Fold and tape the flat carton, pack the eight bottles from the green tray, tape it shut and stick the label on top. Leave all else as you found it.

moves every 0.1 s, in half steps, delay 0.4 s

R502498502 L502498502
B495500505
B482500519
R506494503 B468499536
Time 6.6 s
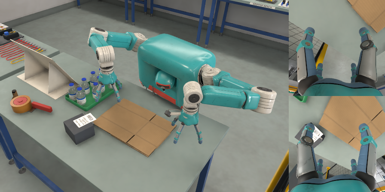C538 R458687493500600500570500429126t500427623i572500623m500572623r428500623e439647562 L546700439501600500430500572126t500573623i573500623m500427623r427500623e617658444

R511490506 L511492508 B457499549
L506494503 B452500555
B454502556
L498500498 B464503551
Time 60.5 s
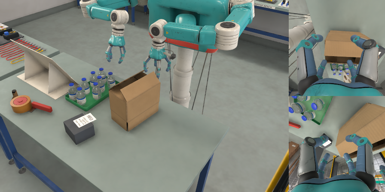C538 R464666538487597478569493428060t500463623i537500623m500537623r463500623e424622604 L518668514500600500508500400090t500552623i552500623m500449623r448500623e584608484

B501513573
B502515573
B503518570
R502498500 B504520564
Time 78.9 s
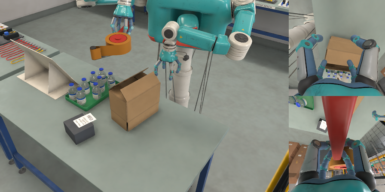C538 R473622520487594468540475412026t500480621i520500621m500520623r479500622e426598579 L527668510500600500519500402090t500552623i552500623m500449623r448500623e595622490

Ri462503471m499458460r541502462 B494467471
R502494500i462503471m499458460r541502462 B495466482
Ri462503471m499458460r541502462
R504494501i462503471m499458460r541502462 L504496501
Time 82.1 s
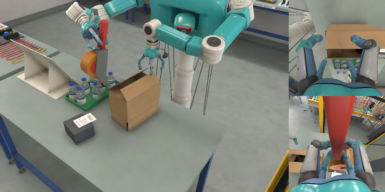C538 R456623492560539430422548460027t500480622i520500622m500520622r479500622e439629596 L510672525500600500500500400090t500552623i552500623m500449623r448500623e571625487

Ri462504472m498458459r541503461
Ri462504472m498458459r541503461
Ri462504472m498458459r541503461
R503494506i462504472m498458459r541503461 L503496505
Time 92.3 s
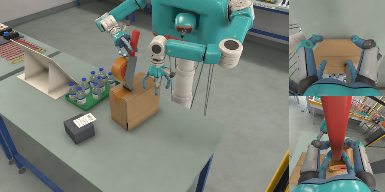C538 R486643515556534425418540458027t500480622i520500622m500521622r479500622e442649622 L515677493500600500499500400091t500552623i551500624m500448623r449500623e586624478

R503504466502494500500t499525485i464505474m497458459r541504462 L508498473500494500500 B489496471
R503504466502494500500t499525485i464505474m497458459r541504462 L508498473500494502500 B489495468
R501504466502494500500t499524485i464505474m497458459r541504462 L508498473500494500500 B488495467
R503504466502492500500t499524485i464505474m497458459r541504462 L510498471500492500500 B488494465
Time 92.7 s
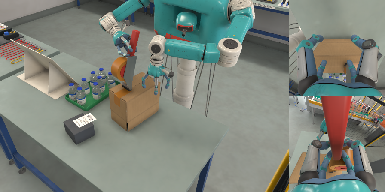C538 R486643516555534424418539458027t500480622i520500622m500521622r479500622e448649624 L515677493500600500498500400091t500552623i551500624m500448623r449500623e585624480

R505504466502492500500t499525485i464505474m497458459r541504462 L512496473498492500500 B488493464
R505504464502492498500i464505474m497458459r541504462 L512496471498492500500 B489492465
R507504465502492500500i464505474m497458459r541504462 L514496472500492500500 B490492463
R507504467502494500500i464505474m497458459r541504462 L514498474500492500500 B490491466
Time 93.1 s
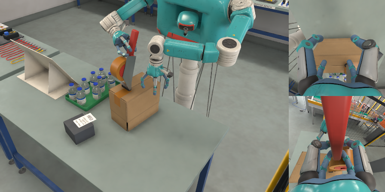C538 R485643516555534424418539459027t500480622i520500622m500521622r479500622e455648626 L513677493500600501497501400091t500552623i551500624m500448623r449500623e585624481

R509504465502492500500t499524486i464506474m497458459r541504462 L516498474500492500500 B491490468
R513504467502492500500t499524486i464506474m497458459r541504462 L517498476500492500500 B492489468
R510504471502494500500t499524485i464506474m497458459r541504462 L515498480500494500500 B493489471
R512504473502494500500t499524485i464506474m497458459r541504462 L517498482500494500500e516492490 B495488473
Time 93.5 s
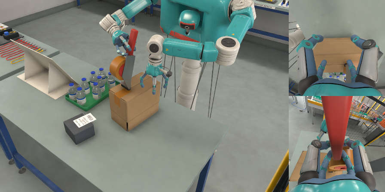C538 R484643517554534423418539459027t500480622i520500622m500521622r479500622e462646628 L513677494500600500497500400091t500552623i551500624m500448623r449500623e584623481

R511504479502494498500t499524485i464506474m497458459r541504462 L516496484500494500500 B497487476
R511504481502494498500t499524486i464506474m497458459r541504462 L514498486500494500500 B498486482
R515504482502494500500t499524486i464506474m497458459r541504462 L518498488 B499486487
R516504486502496500500t499524485i464506474m497458459r541504462 L519496491500496500500
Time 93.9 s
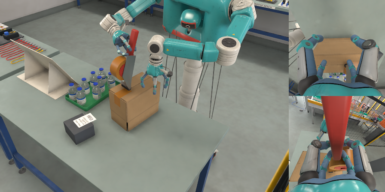C538 R485643517554535423418539459027t500480622i520500622m500521622r479500622e469644627 L513677494500600500497500400091t500552623i551500624m500448623r449500623e584623481

R514504490502496498500t499524485i464506474m497458459r541504462 L515496492500496500500
R509504491502496498500t499524485i464506474m497458459r541504462 L511498493500496500500
R511504491t499524485i464506474m497458459r541504462 L511498495
R513504494502498498500t499524486i464506474m497458459r541504462 L510498497500498500500
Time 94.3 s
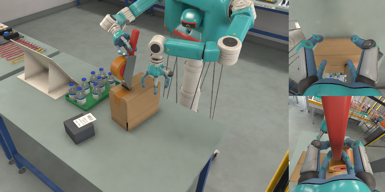C538 R486643517555535424418539458027t500480622i520500622m500521622r479500622e473642626 L515677494500600500497500400091t500552623i551500624m500448623r449500623e585622480

R509504495t499524486i464506474m497458459r541504462 L508498497
R504504499500498498500t499524485i464506474m497458459r541504462
R502504500t499524485i464506474m497458459r541504462
Rt499524486i464506474m497458459r541504462 L502498500
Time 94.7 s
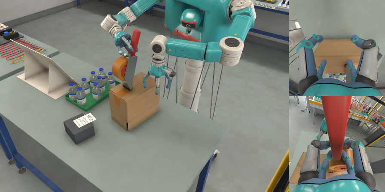C538 R487643516556535425418539458027t500480622i520500622m500521622r479500622e475641625 L516677493500600500499500400091t500552623i551500624m500448623r449500623e587622478

Rt499524486i464506474m497458459r541504462
R504496503500500502500t499524486i464506474m497458459r541504462 L500498500 B500500500
R518502515497500504500t499524485i464506474m497458459r541504462 L490496497495500503500
R537510536497500504500t499524486i464506474m497458459r541505462 L481492493491500509500
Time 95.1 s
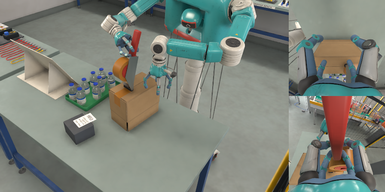C538 R488643515557534425419540457027t500480622i520500622m500521622r479500622e475641624 L517677493500600500499500400091t500552623i551500624m500448623r449500623e588622478

R552512546497498506500t499524486i464506474m497458459r541505462 L468494481486498514500
R557512552495498505500t499524485i464506474m497458459r541505462 L459498474484498516500
R560512559495500503500t499524485i465506474m497458459r541505462 L455496473483500518500
R564512564497500504500t499525485i465506474m497458459r541505462 L452494481481500520500
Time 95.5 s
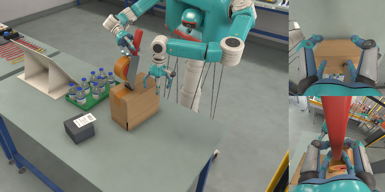C538 R489643517556535424418538457027t500480622i520500622m500521622r479500622e476642626 L516677493499600499499499400091t500552623i551500624m500448623r449500623e587622479

R567514568497498506500t499525485i465506474m497458459r541505462 L444498512483500518500
R569516568495498507500t499525485i465506474m497458459r541505462 L433506545486500514500
R569516570495500507500t499525485i465506474m497458459r541505462 L426510564486500512500
R567516570495500505500t499525485i465506474m497458459r541505462 L425510570486500512500
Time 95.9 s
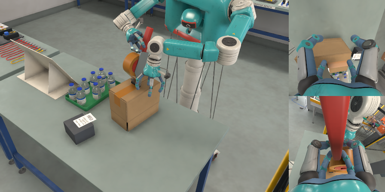C538 R502644529554533422416530455027t500480622i520500622m500521622r479500622e475650638 L506677487486598486501486401091t500552623i551500624m500448623r449500623e584622480

R558516561497500504500t499525485i465506475m497458459r541505462 L439516562490500511500
R546514547499500504500t499525485i465506475m497458459r541505462 L453522550493500509500
R528512528500500502500t499525485i465506475m497458459r541505462 L467528532
R514510512t499525485i465506475m497458459r541505462 L481532520
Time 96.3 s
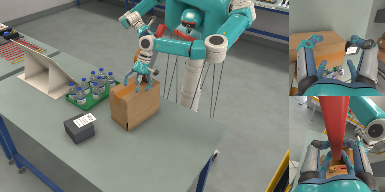C538 R515646541552531420414521453028t500480622i520500622m500521622r479500622e475656650 L492678494477594477503477403091t500552623i551500624m500448623r449500623e574623486

R509508507504500499500t499525485i465506475m497458459r541505462 L488536512
R509508507504500499500t499525485i465506475m497458459r541505462 L490532511
Rt499525485i465506475m497458459r541505462 L495520509
Rt499525485i465506475m497458459r541505462 L499514506i501500500
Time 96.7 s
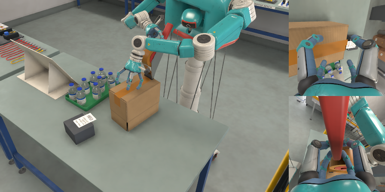C538 R524648551550529418413513452028t500480622i520500622m500521622r479500622e479661658 L481684505472591471504471404091t500552623i551500624m500448623r449500623e564627496

R500506500t499525485i465506475m497458459r541505462
Rt499525485i465506475m497458459r541505462
Rt499525485i465506475m497458459r541505462 L502514502i502500501
Rt499525485i465506475m497458459r541505462 Lm500499501
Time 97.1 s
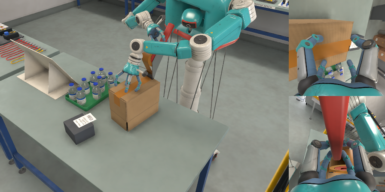C538 R526648553549530418413511452028t500480622i520500622m500521622r479500622e479661660 L479688507471591471504471404090t500552623i551500623m500449623r449500623e562629500

Rt499525485i465506475m497458459r541505462
R505506505505500497500t499525485i465506475m497458459r541505462
R512508514502500498500t499525485i465506475m497458459r541505462 Li503500501
R518508519500498500500t499525485i465506475m497458459r541505462
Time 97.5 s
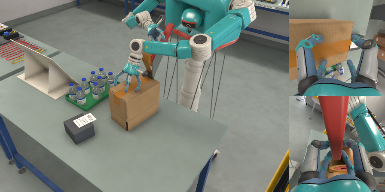C538 R526648553549530418413511452028t500480622i520500622m500521622r479500622e479662660 L479688507472592471504471404090t500552623i551500623m500449623r449500623e562629500

R520508519500498500500t499525485i465506475m497458459r541505462
R519508521500500500500t499525485i465506475m497458459r541505462 Lm500498501
R521510521500500502500t499525485i465506475m497458459r541505462 Li504500501
R520506519493500505500t499524485i465506474m497458459r541505462
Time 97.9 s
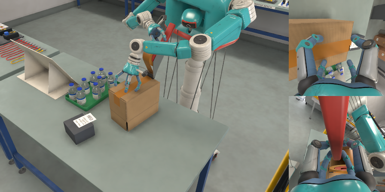C538 R527648554549529418413510452028t500480622i520500622m500521622r479500622e480662661 L479688507472592471504471404090t500552623i551500623m500449623r449500623e562629501

R518508517493500507500t499524485i465506474m497458459r541505462
R514512514493500509500t499524485i465506474m497458459r541505462
R510514512491500509500t499524486i465506475m497458460r541505463 Li505500500
R512514514491500509500t499524486i465506475m497458460r541505463 Lm500497500
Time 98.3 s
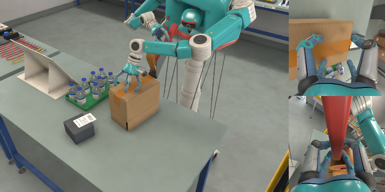C538 R532651559549529418413507451027t500480622i520500622m500521622r479500622e483665665 L479688507472592472504471404089t500552623i551500623m500449623r449500623e562629501

R512514514490500511500t499524486i465506475m497458460r541505463
R507518507486500512500t499524486i465506475m497458460r541505463
R500522500484500514500t499524486i465506475m497458460r541505463 Li506500500
R500520500488500512500t499524486i465506475m497458460r541505463
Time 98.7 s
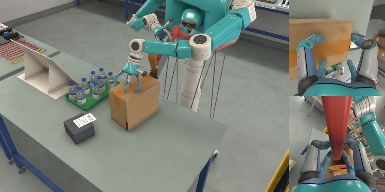C538 R536654562547527416413499451027t500480622i520500622m500521622r479500622e487668669 L479688507472592472504472404089t500552623i551500623m500449623r449500623e562629501

R501514504492500511500t499524486i464506474m497458459r541505463
R501510504493500509500t499524486i464506474m497458459r541505463 Lm500496500
R502508502493500507500t499523486i464506474m497458459r541505463
R500504500493500507500t499523486i464506474m497458459r541505463 Li507500500
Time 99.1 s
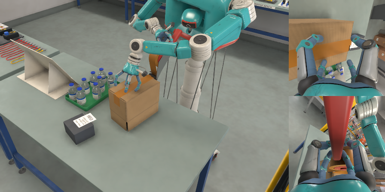C538 R537659563545523414413488452027t500480622i520500622m500521622r479500622e490670674 L479688507472592472504471404089t500552623i551500623m500449623r449500623e562629500

Rt499523486i464507474m497458459r541505463
Rt499523486i464507474m497458459r541505463
R496496497t499523486i464507474m497458459r541505463
R496498497t499523486i464507474m497458459r541505463 Li508500500
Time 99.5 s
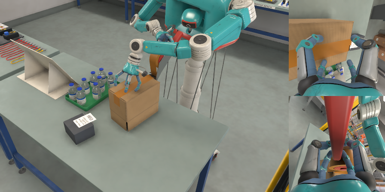C538 R538662565544522413414483452027t500480622i520500622m500521622r479500622e492671677 L479688507472592471504471404090t500552623i551500623m500449623r449500623e562629501

R496506497495500505500t499523486i464507474m497458459r541505463
R496518497493500509500t499523486i464507474m497458459r541505463 Lm500495500
R496526499491500509500t499523486i464507474m497458459r541505463
R496528499493500509500t499523487i464507474m497458460r541505463
R495522495495500507500t499523486i464507473m497458459r541505462 Li509500500
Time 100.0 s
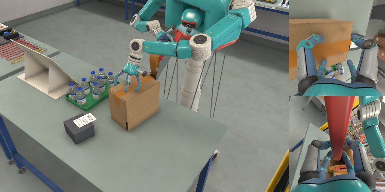C538 R538662565544522413414483452027t500480622i520500622m500521622r479500622e492671677 L479688507472592471504471404090t500552623i551500623m500449623r449500623e562629501

R493512493497500504500t499523487i464507474m497458459r541505463
R487502490500500500500t499523486i464507473m497458459r541505463
R486496486500500498500t499523487i464507474m496458460r541505463
R484492486502500498500t499523486i464507473m496458459r541505462 Li510500500
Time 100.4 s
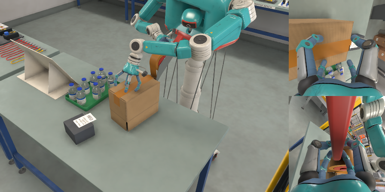C538 R539668565544521412414480453026t500480622i521500622m500520622r479500622e493671680 L479688507472591471504471404090t500552623i551500623m500449623r449500623e562629501

R484490486502498498500t499523487i464507474m497458459r541505463e476486483 Lm500494500
R484492486502498498500t499523486i464507473m497457458r541505463e474484482
R484492484502500498500t499523487i464507474m497458459r541505463e480488483
R484490484502500498500t499523487i464507474m497458459r541505463
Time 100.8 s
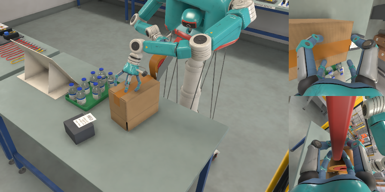C538 R537670564544522413414484452026t500480622i521500622m500520622r479500622e492670679 L479688507472591471504471404090t500552623i551500623m500449623r449500623e562629501

R484490486502500498500t499523487i464507473m497457458r541505463 Li511500500
R482492485502500500500t499523486i464507473m497458458r541505463
R484492484502500498500t499523487i464507474m497458459r541505463
R484490484502500498500t499523487i464507473m497457458r541505463
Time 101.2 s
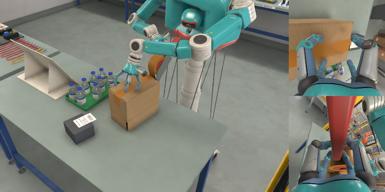C538 R536670562546524415413491451026t500480622i521500622m500520622r479500622e488668675 L479688507472591471504471404090t500552623i551500623m500449623r449500623e562629501

R482492485502500500500t499523487i464507473m496458460r541505463 Lm500493500
R482492485502500498500t499523486i464507473m496458460r541505463
R484494486502502498500t499523486i464507473m496458460r541505463 Li512500499
R496494497t499523486i464507473m496458460r541505463
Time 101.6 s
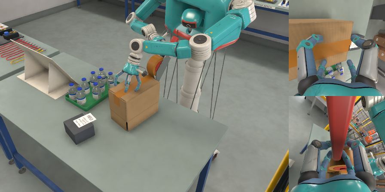C538 R533669560548526416413500450026t500480622i521500622m500520622r479500622e485666672 L479688507472591471504471404090t500552623i551500623m500449623r449500623e562629501

R512494514t499523486i464507473m496458460r541505463
R525492526t499523487i464507474m496458460r541505463
R528490530t499523486i464507474m496458460r541505463 Li512500499
R519492521t499523486i464507474m496458460r541506463
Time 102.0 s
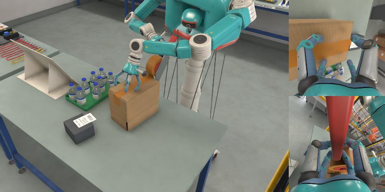C538 R531667558549528417413507451026t500480622i521500622m500520622r479500622e483665670 L479688507472591471504471404090t500552623i551500623m500449623r449500623e562629501

R509494509t499523486i464507474m496458460r541506463 Li512500499m500493499
Rt499523486i464507474m496458460r541506463
R502496500t499523486i465507474m496458460r541506463
Rt499523486i465507474m496458460r541506463 Li512500499
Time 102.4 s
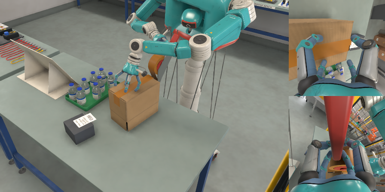C538 R536667562548528417413505451027t500480622i520500622m500520622r479500622e487668674 L478688507472592471504471404090t500552623i551500623m500449623r449500623e562629501

Rt499523486i465507474m496458460r541506463 Lm500494500
Rt499523486i465507474m496458460r541506463
Rt499523486i465507474m496458460r541506463
Rt499523486i465507474m496458460r541506463
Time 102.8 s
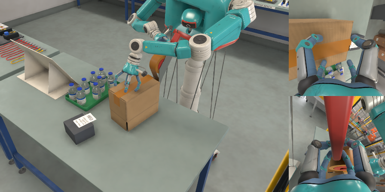C538 R537666564548528417413505451027t500480622i520500622m500520622r479500622e488668675 L478688507472592471504471404091t500552623i552500623m500448623r449500623e561629501

R498498500t499523486i465507474m496458460r541506463
Rt499523486i465507474m496458460r541506463
Rt499523486i465507474m496458460r541506463
Rt499523486i465507474m496458460r541506463
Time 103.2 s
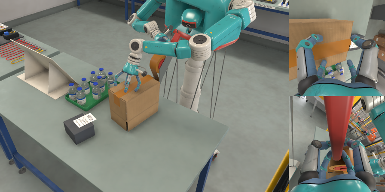C538 R537666564548528417413505451027t500480622i520500622m500520622r479500622e488668675 L478688507472592471504471404091t500552623i552500623m500448623r449500623e561629501

Rt499523486i465507474m496458460r541506463 Lm500495500
R496474497502500498500t499523486i465507474m496458460r541506463 L506502503
R488424488507500495500t499523486i465507474m496458460r541506463 L507474505
R483386479509500491500t499523486i465507474m496458460r541506463 L512448504502500500500
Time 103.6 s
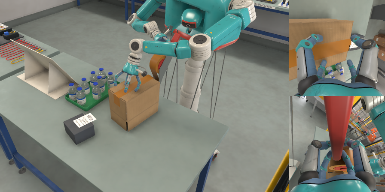C538 R537666564548528417413505451027t500480622i520500622m500520622r479500622e488668675 L478688507472592471504471404091t500552623i552500623m500448623r449500623e561629501

R481376479510500489500t499523486i465507474m496458460r541506463e446450426 L522436501505500497500i497500500m500503500
R476410486509498505500t499523486i465507474m496458460r541506463 L536442499509500491500i491500501m500504500
R462482501509494536500t499523486i465507474m496458460r541506463 L547450497514500486500i490500501m500504500
R446538511510492558500t499523486i465507474m496458460r541506463 L553456493516500484500
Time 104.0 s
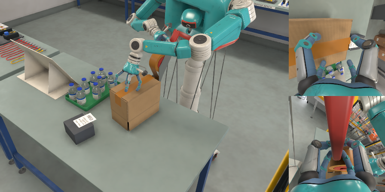C538 R536663563549529418413508451027t500480622i520500622m500520622r479500622e485667671 L479688508472592472504472404093t500552623i557500623m500445623r449500623e562628500

R439552518509488566500t499523486i465507474m496458460r541506463 L557458494519500482500e529476468
R432550521511484566500t499523486i465507474m496458460r541506463 L549466495516500484500m500501500
R428544526515482565500t499523486i465507474m496458460r541506462 L525480497
R423536532519482563500t499523486i465507474m496458460r541506462
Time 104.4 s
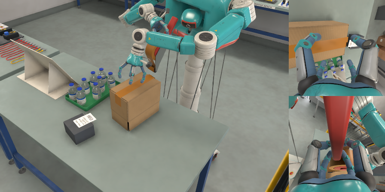C538 R530642559549536421413511451027t500480622i520500622m500520622r479500622e473654659 L485676507476594476503476403092t500552623i556500623m500446623r449500623e565623494

R420530535522480562500t499523486i465507474m496458460r541506462
R416524541524478562500t499523487i465507475m496458461r541506463
R413516546526478560500t499523487i465507475m496458461r541506463
R410506552530476557500t499523487i465507475m496458461r541506463
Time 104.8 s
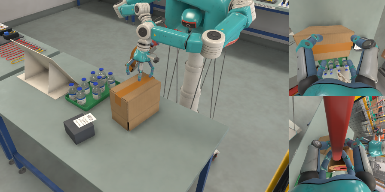C538 R514656564530566431425472440027t500480622i520500622m500520622r479500622e465640663 L495668506487598488501488401091t500552623i552500623m500448623r449500623e570619489

R411498556533474553500t499523487i465507475m496458461r541506463
R411490560535476551500t499523487i465508475m496458461r541506463
R419482559536478545500t499523487i465508475m496458461r541506463
R438480550530482532500t499523487i465508475m496458461r541506463
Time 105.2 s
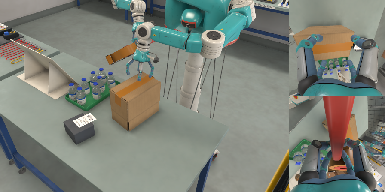C538 R494663573505586449452457423027t500480622i520500622m500520622r479500622e460626665 L495668506488598488501488401091t500552623i552500623m500448623r449500623e570619489

R463486531518490519500t499523487i465508475m496458461r541506463
R486492512507496509500t499523487i465508475m496458461r541506463
Rt499523487i465508475m496458461r541506463
R504494501t499523487i465508475m496458461r541506463 L504496501
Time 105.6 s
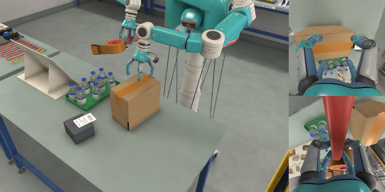C538 R476663584482593469479465408027t500480622i520500622m500520622r479500622e459614669 L495669506488598488501488401091t500552623i552500623m500448623r449500623e570619489

Rt499523487i465508475m496458461r541506463
Rt499523487i465508475m496458461r541506463
Rt499523487i465508475m496458461r541506463
Rt499523487i465508475m496458461r541506463
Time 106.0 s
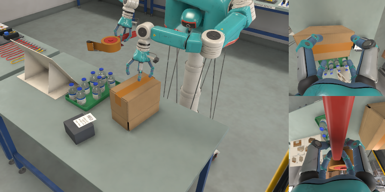C538 R468661590473594479490476404027t500480622i520500622m500520622r479500622e458611669 L495669506488598488501488401091t500552623i552500623m500448623r449500623e570619489

R504494503t499523487i465508475m496458461r541506463
Rt499523487i465508475m496458461r541506463
R504494503t499523487i465508475m496458461r541506463
Rt499523487i465508475m496458461r541506463
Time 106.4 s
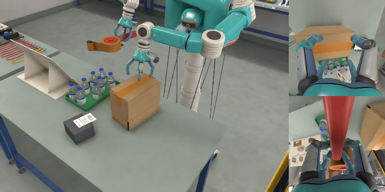C538 R469661590473594479490476404027t500480622i520500622m500520622r479500622e458611669 L495668506488598488501488401091t500552623i552500623m500448623r449500623e570619489

Rt499523487i465508475m496458461r541506463
R503500496t499523487i465508475m496458461r541506463
R500532472498494502500t499523487i466508475m496458461r541506463
R496568443498486502500t499523487i466508475m496458461r541506463
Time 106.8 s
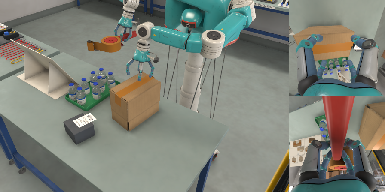C538 R469661590473594479490476404027t500480622i520500622m500520622r479500622e458611670 L495668506488598488501488401091t500552623i552500623m500448623r449500623e570619489

R496586427497482504500t499523487i466508475m496458461r541506463
R495588423495482503500t499523486i466508475m496458460r541506462
R497592423495482503500t499523487i466508476m495458461r541506463
R496590427495482503500t499523487i466508476m495458461r541506463e519552438
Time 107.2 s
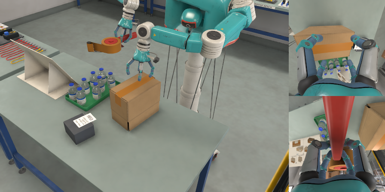C538 R469664588473594478491475403027t500480622i520500622m500520622r479500622e458613667 L495668506488598488501488401091t500552623i552500623m500448623r449500623e570619489

R498590431495482503500t499523487i466508476m495458461r541506463e523550441
R497592435495484503500t499523487i466508476m495458461r541506463e526550445
R499600451496488501500t499523487i466508476m495458461r541506463
R498604471496492501500t499523487i466508476m495458461r541506463 L502496502
